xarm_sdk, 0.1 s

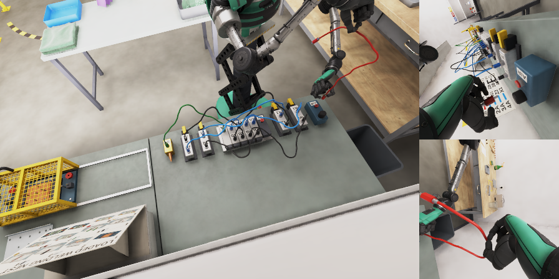R 511 -18 480, 64 2 -76, -3 100 0, 0, tips 17 38 108, 19 53 109, 7 46 62, -10 43 56, -22 42 51. L 548 -28 142, 80 -52 -30, 55 84 0, 17, tips 17 -24 107, 17 -69 108, 6 -44 74, -10 -40 66, -21 -39 59. Base. Camera 705 -821 992, -40 23 -89, 65 75 -9
right.set_servo_cartesian([510.5, -17.5, 480.2, -179.8, 40.1, -178.3])
right.set_gripper_position(0)
right.move_thumb(17.4, 38.3, 107.6)
right.move_index(18.8, 52.6, 109.1)
right.move_middle(6.8, 45.6, 62.3)
right.move_ring(-10.4, 43.1, 55.6)
right.move_little(-21.9, 41.7, 50.5)
left.set_servo_cartesian([547.8, -28.1, 142.2, -179.5, 72.7, 147.1])
left.set_gripper_position(151)
left.move_thumb(16.7, -24.3, 106.8)
left.move_index(16.9, -69.0, 107.9)
left.move_middle(6.5, -43.8, 74.1)
left.move_ring(-10.1, -40.3, 65.7)
left.move_little(-21.2, -39.1, 59.5)
base.move(0.0, 0.0, 0.0)

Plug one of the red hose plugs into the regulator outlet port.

right.set_servo_cartesian([510.4, -17.5, 480.3, -179.8, 40.1, -178.3])
right.move_thumb(18.4, 48.4, 101.6)
right.move_index(20.9, 43.5, 103.0)
right.move_middle(6.8, 45.7, 62.3)
right.move_ring(-10.7, 43.4, 55.5)
right.move_little(-21.4, 41.7, 50.4)
left.set_servo_cartesian([548.3, -29.1, 142.8, -179.5, 72.7, 147.4])
left.set_gripper_position(86)
left.move_thumb(17.7, -29.3, 106.8)
left.move_index(17.9, -64.1, 107.9)
left.move_middle(6.5, -43.7, 73.5)
left.move_ring(-10.1, -40.2, 65.5)
left.move_little(-21.0, -39.1, 59.4)
base.move(0.1, 0.1, 0.0)
